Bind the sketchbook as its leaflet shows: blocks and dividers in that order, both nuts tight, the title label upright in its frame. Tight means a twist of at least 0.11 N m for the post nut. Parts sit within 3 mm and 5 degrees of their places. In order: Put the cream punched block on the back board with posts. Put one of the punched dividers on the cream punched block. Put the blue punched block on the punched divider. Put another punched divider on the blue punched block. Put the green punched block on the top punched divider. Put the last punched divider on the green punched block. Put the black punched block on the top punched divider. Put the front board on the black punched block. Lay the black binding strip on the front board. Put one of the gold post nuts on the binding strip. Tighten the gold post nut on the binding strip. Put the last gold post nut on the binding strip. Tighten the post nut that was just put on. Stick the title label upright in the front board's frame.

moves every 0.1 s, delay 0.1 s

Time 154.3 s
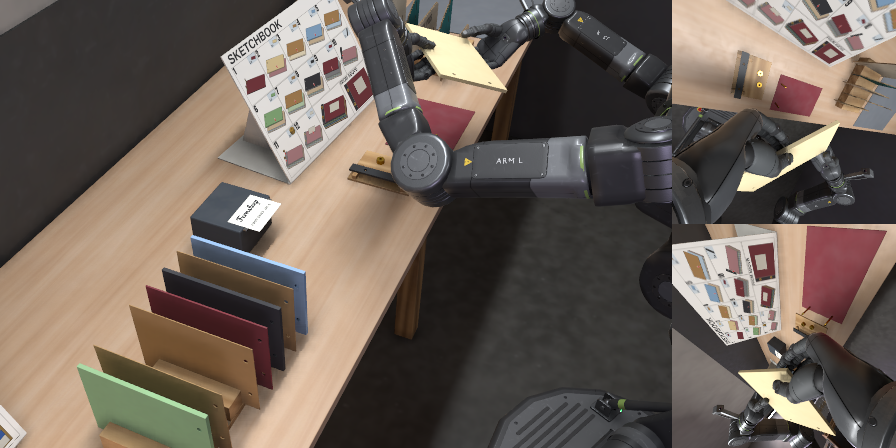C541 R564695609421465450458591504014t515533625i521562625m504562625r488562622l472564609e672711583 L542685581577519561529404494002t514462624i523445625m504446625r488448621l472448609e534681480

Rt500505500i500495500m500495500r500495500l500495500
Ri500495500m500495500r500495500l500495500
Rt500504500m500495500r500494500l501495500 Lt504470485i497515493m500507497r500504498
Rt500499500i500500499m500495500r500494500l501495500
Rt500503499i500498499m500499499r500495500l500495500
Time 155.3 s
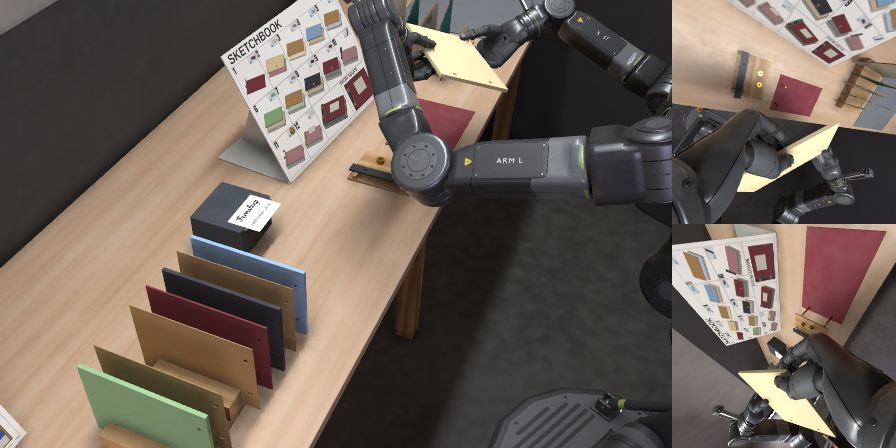C541 R564695609421465450458591504001t515539624i521557625m504555625r487552622l472552609e672711583 L542685581577519561528404494006t513465624i521444626m504445626r488447621l472448609e534681480

Rm500492496r501494497 Lt500502500i500497500m500497500r500497500l500496500
Lt501507500i500492500m500492500r500492500l500492500
Lt501505500i500491499r500491500l500489500
hold
Lt501501500i500499500l500494500
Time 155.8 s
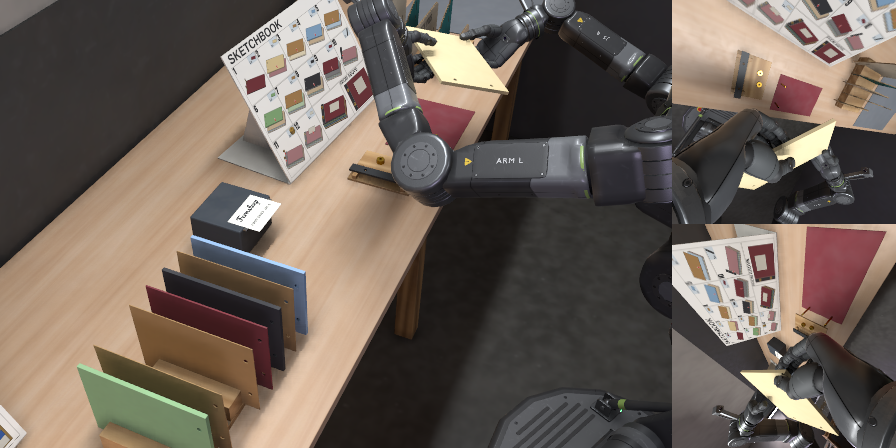C541 R564695609421465450458591504001t516539624i522556626m504554625r487551622l472552609e672711583 L542685581577519561528404494020t514470624i521435625m504436626r488437621l472437609e534681480

R503499501 L498498497t501502500m500499499r500498500l500497500
R506500502 L493496492
R508506507499503499500 L488495488t500502500i500499500m500498500r500498500l500498500
R510513512499507498500 L486495487i500499500
R512521519499511496500 L492499491500501501500
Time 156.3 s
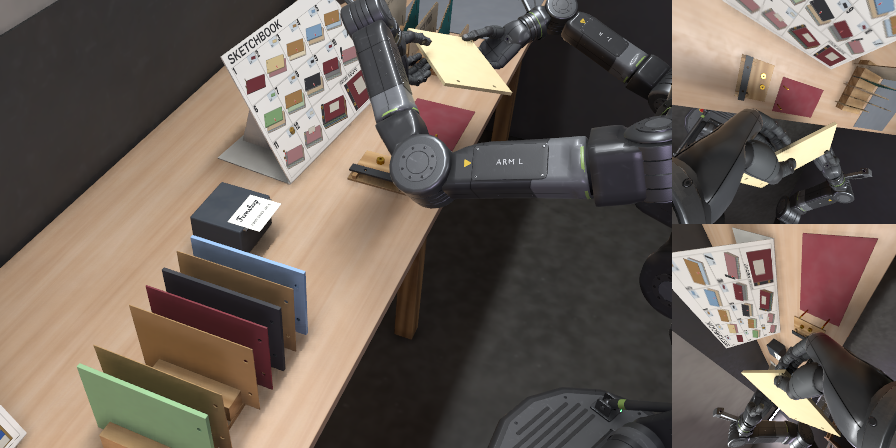C541 R566698611419466452459591505001t516539624i522556626m504554625r488551621l472552609e673711583 L538684578577519561528404495023t515472624i521434625m504434625r488434621l472432609e533681478

R515528524499515495500 L503505498498502503500
R517532528498518494500 L515514505496504505500
R518533530497519494500 L523520509495506507500
R517533530497519494500 L526525510494507509500
R516533529498518494500e509508492 L526526509494507509500
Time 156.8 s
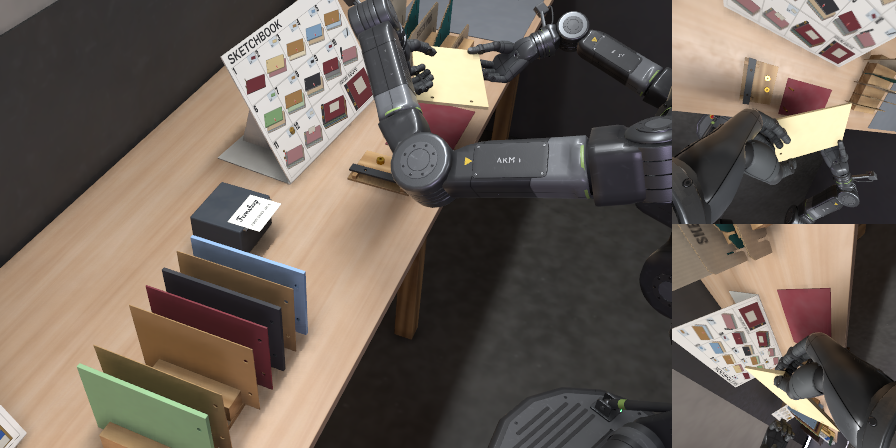C541 R573714626406474479471595513001t515538624i522556625m504554625r488551621l472552609e682716580 L543691579579529554536407498024t515473624i521433625m504433625r488433621l472431609e534681480

R515533528498518494500e506508492 L526526509494508509500
R515533528498519493500e504507493 L526525509494508509500
R513529524498517494500 L526525509494507509500
R510521518499513496500 L527525509494507509500
R506513511499508498500 L527526509494507509500
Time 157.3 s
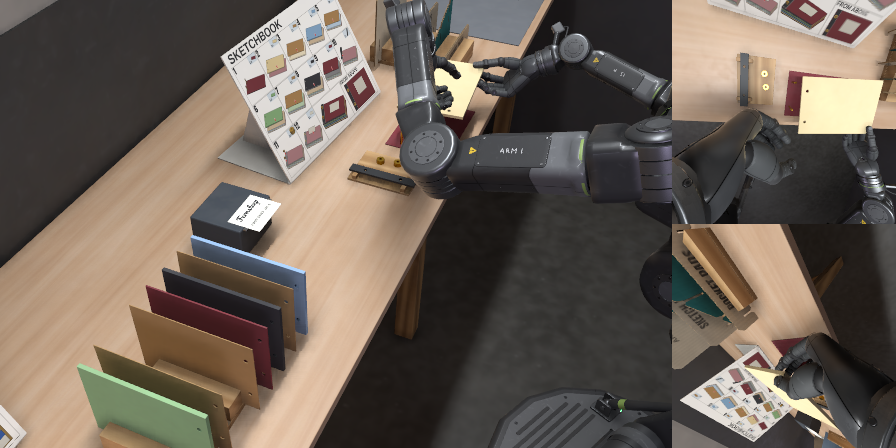C541 R580731642402485510487598517001t515538624i522556625m504554625r487551622l472552609e686720577 L556706583579547539550414502024t515473624i521433625m504433625r488433621l472431609e538683488

R503505505499504499500 L526526509494507509500
R501501501 L523523508495506508500
L519518507496505507500
L512511504498504505500
L506505501499502502500
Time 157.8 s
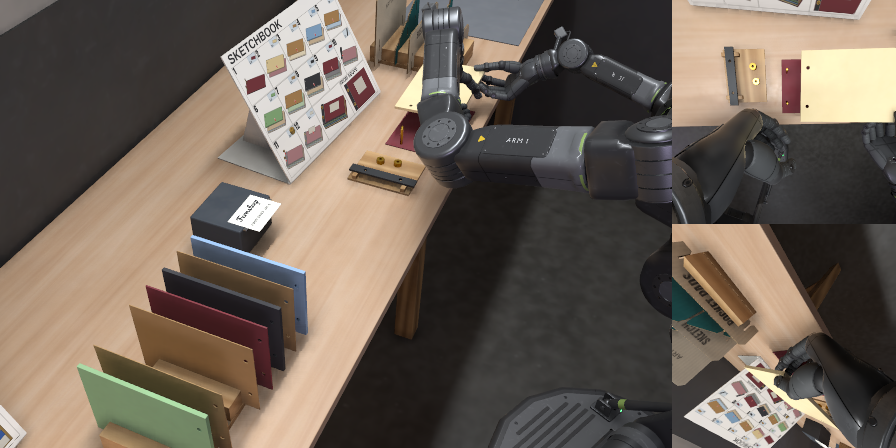C541 R581734645402487515489598517001t515538624i522555625m504554625r487551622l472552609e686720576 L568719588575561525562422503024t515473624i521433625m504433625r488433621l472431609e544685497

Rt502532484m500493497 L502501499
hold
hold
L500499499
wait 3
R496499491501500501500
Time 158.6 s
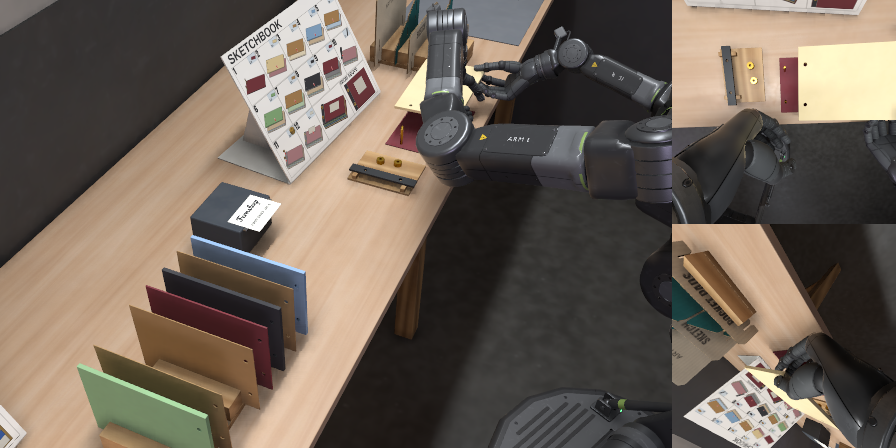C541 R581734645402487515489598517001t515538624i522555625m504554625r487552622l472552609e686720577 L569720588575562524563422503024t515473624i521433625m504433625r488433621l472431609e545685498

R492501484502500501500
R490506480503499501500
R490507481503499501500
R492507485
R495505490501500501500
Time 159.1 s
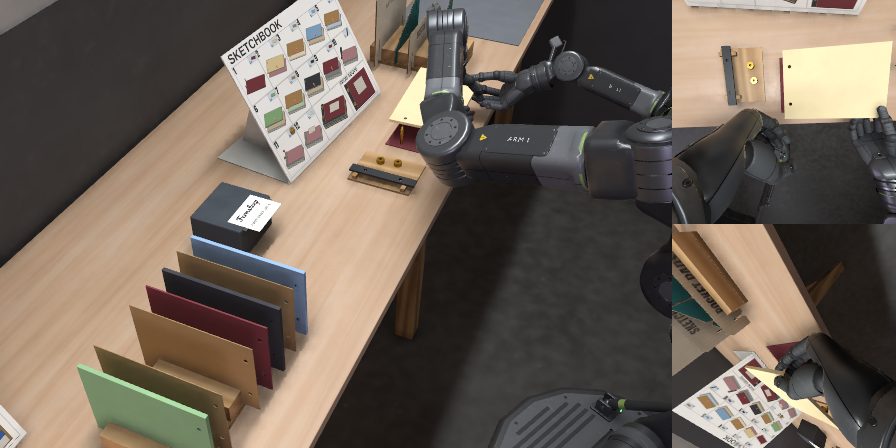C541 R577737637402486513489597521001t515538624i522555625m504554625r487552622l472552609e685723573 L569720588575562524563422503024t515473624i521433625m504433625r488433621l472431609e545685498

R498502495
L501499499500500501500
R500499499
hold
hold
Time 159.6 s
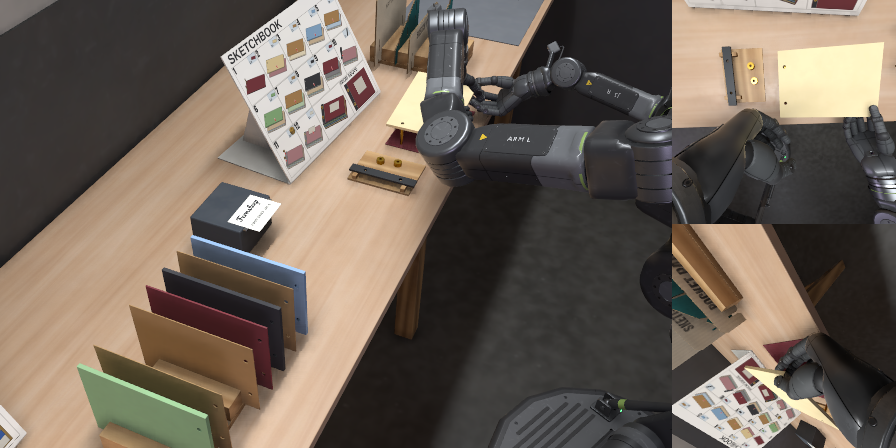C541 R576739636402485513488597522001t515538624i522555625m504554625r487552622l472552609e685724571 L569720588574562524564423503024t515473624i521433625m504433625r488433621l472431609e545685498

hold
hold
R501499499
R501500500
R501502500
R500503499
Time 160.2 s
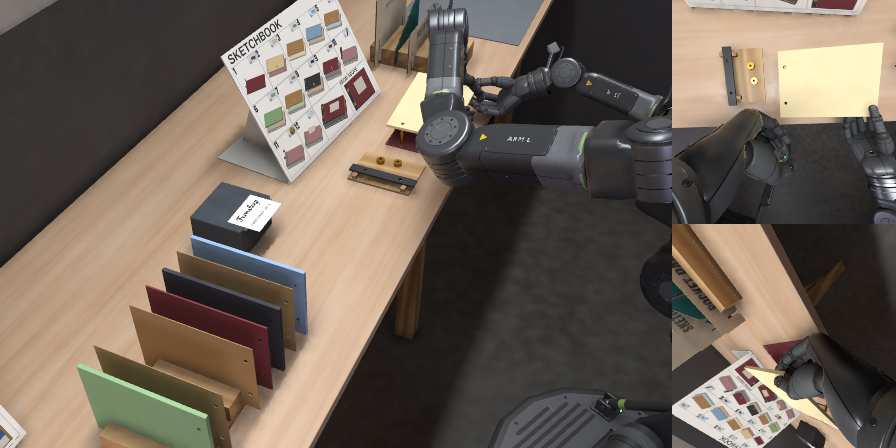C541 R576739636402485513488597522001t515538624i522555625m504554625r487552622l472552609e685724571 L569720588574562524564423503024t515473624i521433625m504433625r488433621l472431609e545685498

R500504498
R500503498
R500501499
hold
hold
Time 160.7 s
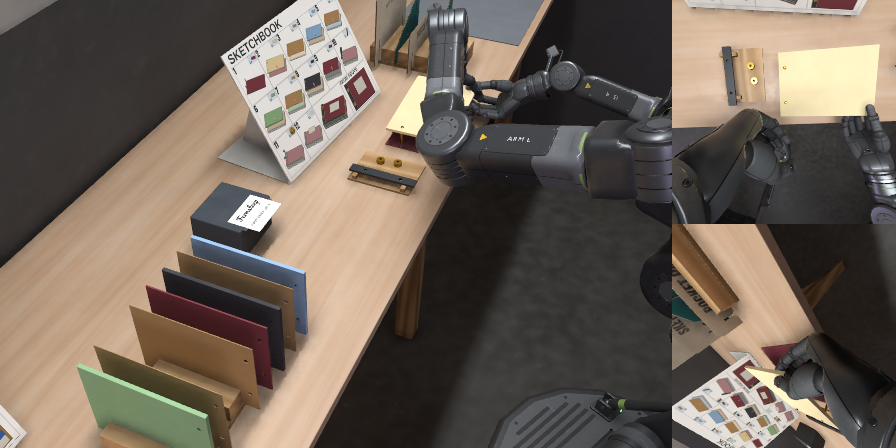C541 R576741636402485513488597522001t515538624i522555625m504554625r487552622l472552609e685724571 L569720588574562524564423503024t515473624i521433625m504433625r488433621l472431609e545685498

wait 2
R500499499501500496500
R499500499503500493500t501525490i498487495m501495498r501495498 L499498497i500501500
R499500499502500494500t500509497i499496498m500498499r500498499 L490497487499497502500m500501500
R499500498499500496500t500499500i501500500m500501500r500501500l500501500 L480496475498495505500m500501500e484496478
R500499498498500497500t500499500i501502500r500502500l500502500 L471494464498493508500t500499500
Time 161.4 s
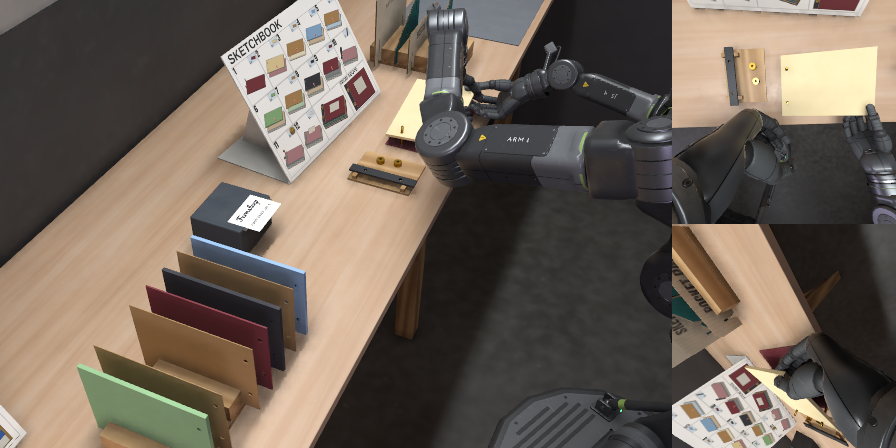C541 R576742636401492513495597524002t515538625i521556625m504554625r487552622l472552609e684723572 L567720586573563525564424504024t515473624i521434625m504433625r488433621l472431609e544685497

R500500498498500497500t500499499i501502500m500502500r500502500l500503500 L466493458498492509500t500501500r500501500l500501500
R499502499495501492500t500499499i500503500m500503500r500502500l500503500 L464494456498491509500t500496499i500503499m500501499
R498504500492501487500t500495500i500506500m500506500r500508500l500506500 L464494456497490510500t500499500i500501500m500501500
R498505501491501485500t500494500i499506500m500506500r500508500l500509500 L465494457497491509500t500497500i500502500m500501500
R498506500490502484500t500496500i499503500r500508500l500508500 L465494458497491509500t500501501i500499501
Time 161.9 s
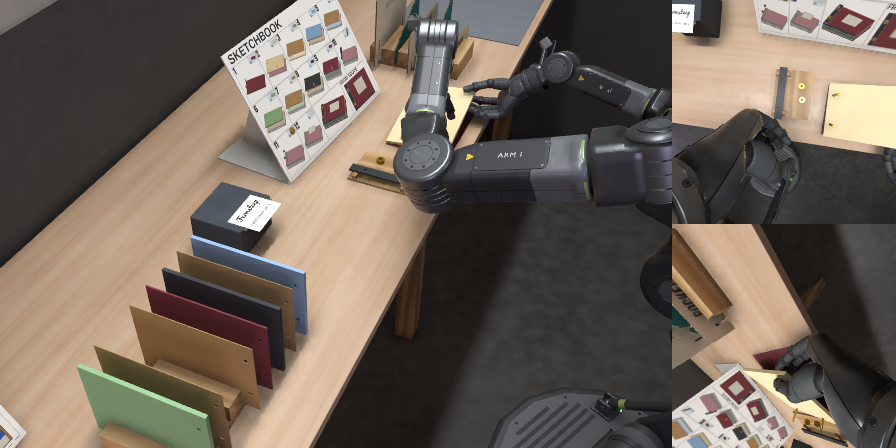C541 R575744636401505514507598517010t515534624i522560625m504559625r487556622l472557609e681721575 L549717566558575533574435518020t515471624i521436625m504435625r488434621l472432609e533683478

R498506501490502483500l500506500 L465494458497491509500t500497500i500502500e489489463
R498506501491502484500 L465494458497491510500t500501500i500500499r500501500l501501500
R500507501491501485500 L465494458497491510500i500500499
R501507499491501485500t501504499m500502501e475483507 L465495458497491509500t500501500i500499500m500501500
R506506497492501487500t501506499 L465494459497491509500
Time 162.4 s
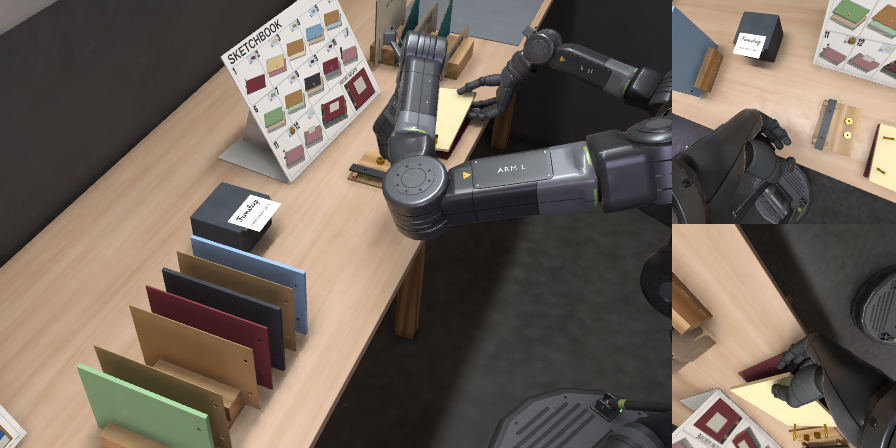C541 R574748637407534514534594500022t514525625i521563625m504562625r487564622l472566609e671712581 L529715544538585537580450533020t515470624i521437625m504435625r488435621l473433609e528678458

R511505495494501490500t502508499 L465494459497491510500t500499500r500501500l500501500
R514506494495501492500t501511498 L466494459497491510500t500496500i500501500
R516505494496501493500t500514497m500503500 L467494459497490510500t500499500
R516505494495501492500t500516497 L467494459497490510500t500497499i500502500m500501500
R515503494495500491500t500517497i500501500m500504501 L467494459497491510500t500501500i500500501e504487470
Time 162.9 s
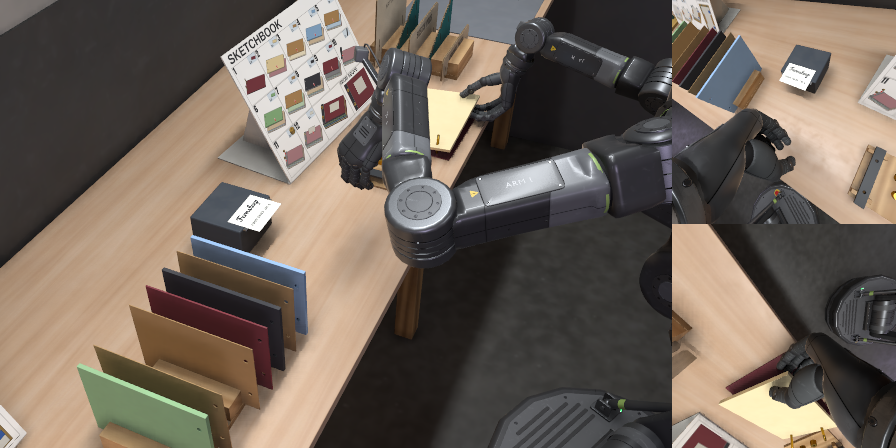C541 R578749635414550511550586490026t516522626i521563625m504562625r487564622l472566609e667709583 L509713523517591537580465549017t515468624i521437625m504436625r488436621l473434609e528673440

R514489494496500494500t500512497 L466494459497491509500
R513473493499499499500t500497500m500505501l501501500 L466494459497490509500
R509463492501496506500t499493501 L466495458497490510500i500500499
R505463490501493511500t499493502i500501500m500500499r500501500l500501500 L467494459497491510500
R502465490502491514500t500496501i500501500m500499500l500501500e515507498 L466494459497491510500
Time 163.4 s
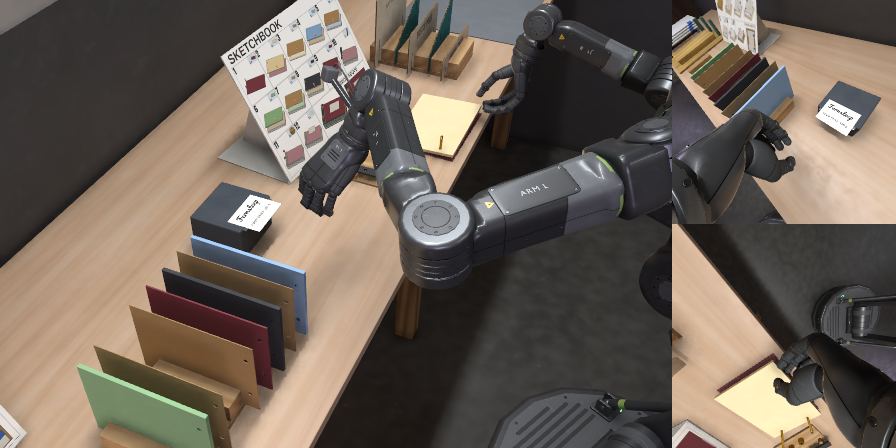C541 R584742631417556507555583487017t515533623i521564625m504567626r487564622l473567609e672708585 L490711501495594534575481564017t515469624i521437626m504437625r488436621l473434609e531668425

R500469490502489516500t500497501m500499500l500501500 L466495459497490510500
R498471490502489516500r500501500l500501500 L465496459497490510500
R498472491502489516500i500501500r500501500l500501500 L466496460497491510500
R498471490502489516500t500499500 L466497460497491510500
R498472490502489516500m500501500r500501500l500501500 L467498460497491510500
